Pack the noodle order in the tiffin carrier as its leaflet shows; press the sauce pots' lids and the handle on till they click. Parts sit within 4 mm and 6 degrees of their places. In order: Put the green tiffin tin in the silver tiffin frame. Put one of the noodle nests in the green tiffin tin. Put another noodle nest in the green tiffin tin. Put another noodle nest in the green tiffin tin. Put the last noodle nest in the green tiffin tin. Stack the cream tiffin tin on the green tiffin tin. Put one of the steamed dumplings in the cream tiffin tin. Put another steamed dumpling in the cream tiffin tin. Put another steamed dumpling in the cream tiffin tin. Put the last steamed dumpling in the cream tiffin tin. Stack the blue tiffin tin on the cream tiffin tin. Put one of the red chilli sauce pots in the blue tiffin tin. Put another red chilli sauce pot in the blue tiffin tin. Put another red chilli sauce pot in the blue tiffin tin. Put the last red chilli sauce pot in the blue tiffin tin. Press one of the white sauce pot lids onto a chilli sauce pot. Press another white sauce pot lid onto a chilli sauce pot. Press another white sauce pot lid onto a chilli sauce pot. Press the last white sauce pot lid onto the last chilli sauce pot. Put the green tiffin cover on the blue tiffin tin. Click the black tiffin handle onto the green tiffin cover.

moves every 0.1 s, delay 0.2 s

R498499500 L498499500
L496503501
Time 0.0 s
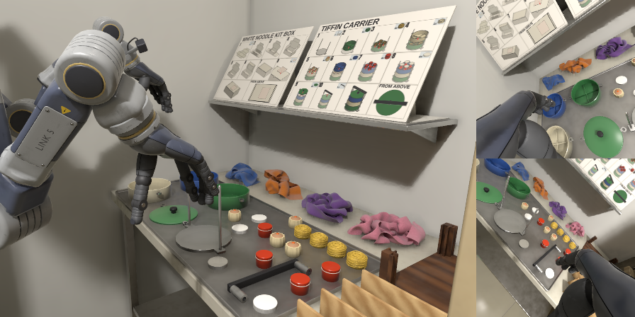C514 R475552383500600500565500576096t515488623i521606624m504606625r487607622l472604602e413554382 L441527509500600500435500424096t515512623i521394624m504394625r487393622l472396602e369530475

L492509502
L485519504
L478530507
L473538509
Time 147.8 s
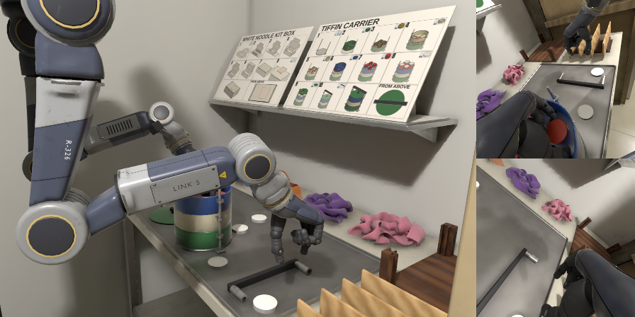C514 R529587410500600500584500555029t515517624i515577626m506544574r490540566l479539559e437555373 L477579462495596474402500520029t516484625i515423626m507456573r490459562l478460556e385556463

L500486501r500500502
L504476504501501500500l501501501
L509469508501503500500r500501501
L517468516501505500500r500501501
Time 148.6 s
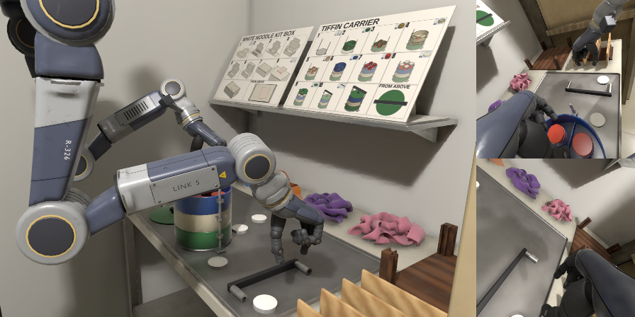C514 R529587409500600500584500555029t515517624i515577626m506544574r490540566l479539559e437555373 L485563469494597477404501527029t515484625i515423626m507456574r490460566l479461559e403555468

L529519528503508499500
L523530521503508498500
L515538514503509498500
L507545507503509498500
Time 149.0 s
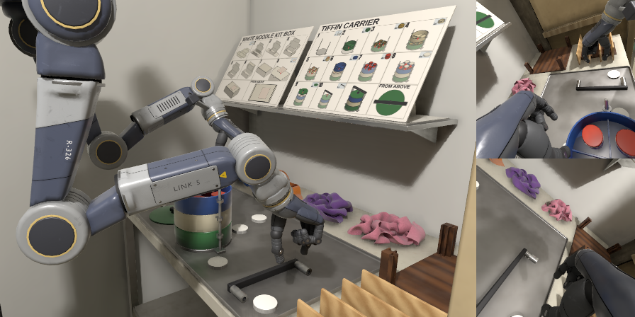C514 R529587410500600500584500555029t515517624i515577626m506544574r490540566l479539559e436555373 L500565482492598481408500540029t515484625i515423626m507456574r490460566l479461559e419549475

L501549502503508498500
L498549499502508498500
L498545499502507499500
L499533499502505499500
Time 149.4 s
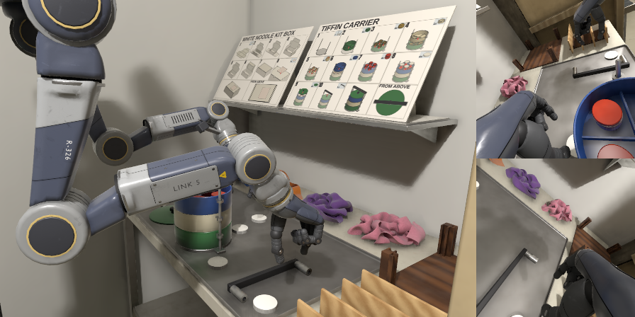C514 R529586410500600500584500555029t515517624i515577626m506544574r490540566l479539559e436555373 L504587487491599486416500554029t515484625i515423626m507456574r490460566l479461559e420548477

L499520499502503499500
L499509500
hold
hold
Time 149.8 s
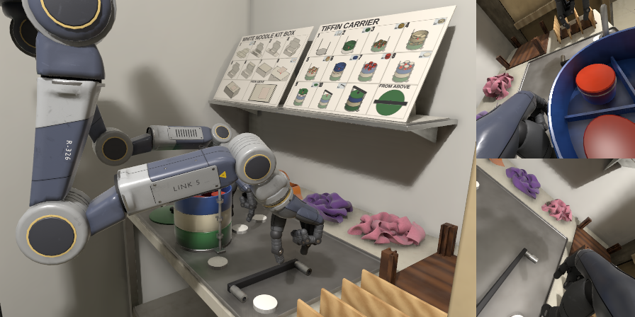C514 R529587410500600500584500555029t515517624i515577626m506544574r490540566l479539559e436555373 L504600486491599489419500559029t515484625i515423626m507456574r490460566l479461559e420548478

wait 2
Lt500501500i500498500
Lt500507501i500491501
Lt500517501i500482501
Lt500523499i500479499
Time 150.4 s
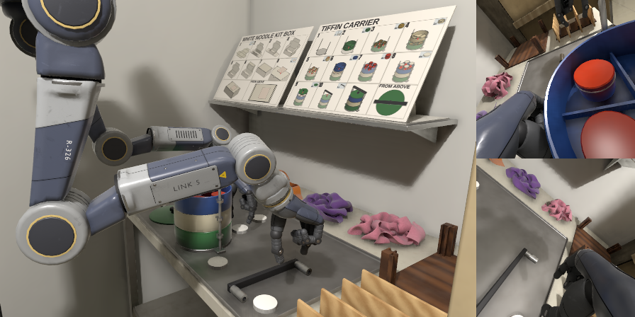C514 R529587410500600500584500555029t515517624i515577626m506544574r490540566l479539559e436555373 L504600487491599489419499559030t515484625i515422626m507456574r490460566l479461559e420548478

Lt501520498i501482497
hold
Lt500505499
hold
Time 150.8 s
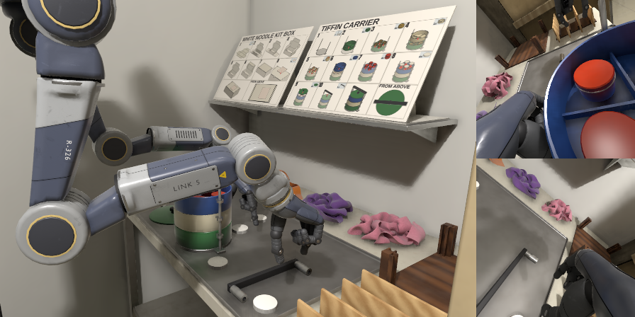C514 R529586410500600500584500555029t515517624i515577626m506544574r490540566l479539559e436555373 L504600487491599489419499559068t515509624i515397625m507456574r490460566l479461559e420548478

hold
L499500499t500492501i499508501
L499501499t500487501i499511501
L498502500t500486501i500513501
L499503500i500513491
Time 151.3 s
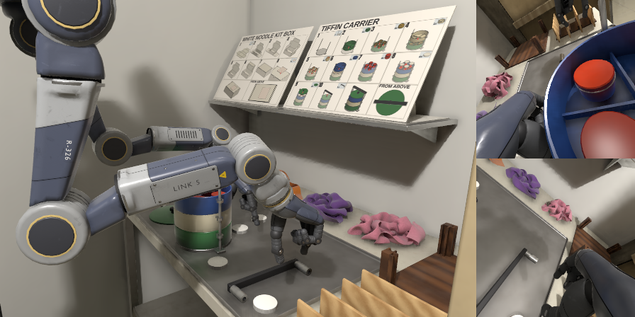C514 R529587410500600500584500555029t515517624i515577626m506544574r490540566l479539559e436555373 L504600486491599489419499559069t515511623i515397625m507456574r490460566l479461559e420548478

L499503500i500513486
L499503500t500499497i500504492
L499503499t500495493i500502493
L499503499t500495492
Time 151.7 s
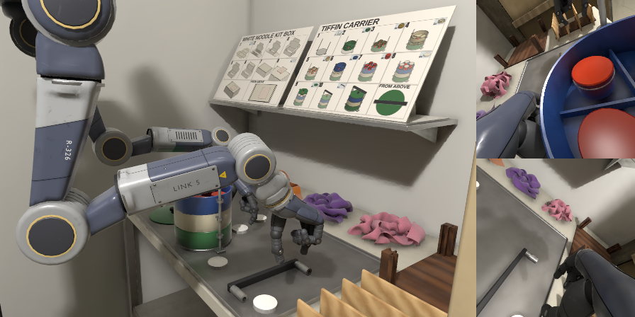C514 R529587410500600500584500555029t515517624i515577626m506544574r490540566l479539559e436555373 L504602486491599489419499559044t515496625i515417617m507456574r490460566l479461559e420548478

L499503500t500497493i500502497
L499503500t500496492
L499502500t500496494i500501500
L499502499t500497501i501504499m500500499
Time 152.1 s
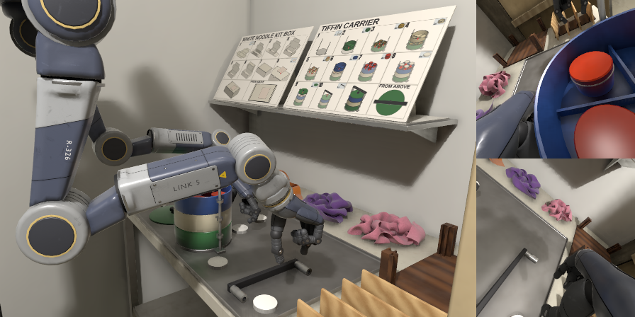C514 R529587410500600500584500555029t515517624i515577626m506544574r490540566l479539559e436555373 L504603486491599489419499559038t515491617i515420610m507456574r490460566l479461559e420548478

L499503499t500501500i500500499m499500500
L499504500t500500498i500499500
L499508500
L499513500t500499497
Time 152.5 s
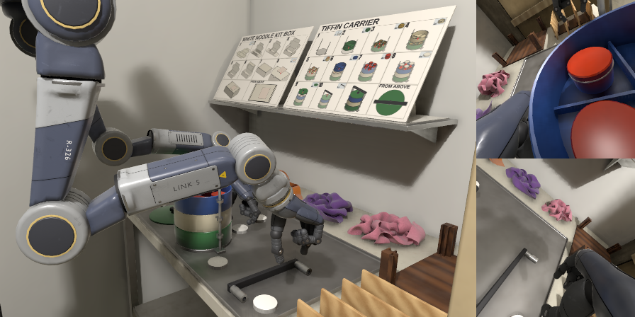C514 R529587410500600500584500555029t515517624i515577626m506544574r490540566l479539559e436555373 L504605486491599489419499559034t515488613i516421610m506456574r490460566l479461559e420548478

L499514500m501500500
L499511500
L499505500
hold
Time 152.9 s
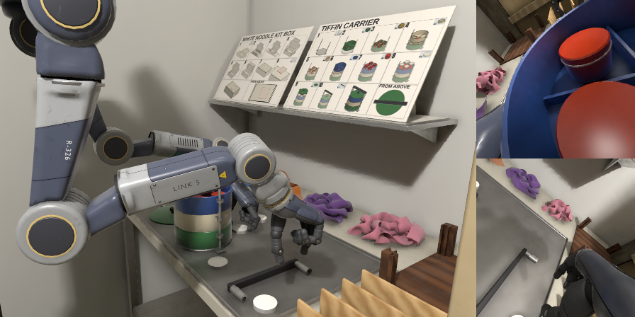C514 R529587410500600500584500555029t515517624i515577626m506544574r490540566l479539559e436555373 L504610486491599489420499559033t515487610i515420610m506456574r490460566l479461559e421548478

hold
L499502499t501496497i501504497
L499503499t501495497
Li501504498
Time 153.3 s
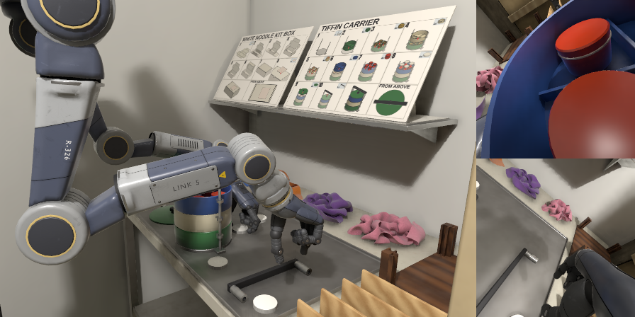C514 R529586409500600500584500555029t515517624i515577626m506544574r490540566l479539559e436555373 L504611486491599489419499559033t516486609i515420610m507456574r490460566l479461559e421547478

L499501500t500498500i500501500
Lt499498500i500503499m500500499r500500499l500500499
Lt499497500i500504499m500500497r500500497l500500497
L499501500l501500497
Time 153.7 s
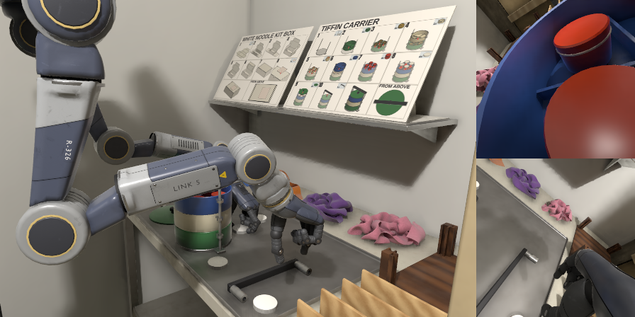C514 R529586410500600500584500555029t515517624i515577626m506544574r490540566l479539559e436555373 L504612486491599489419500559027t517482606i516423607m507456574r490460566l479461559e421547478

Lt500496499i501504499m500500497r500500497
L499497500m500500497r500500497l501499498
L499491500m500500497l500500498
L499482500m500500497r500500497l500500498
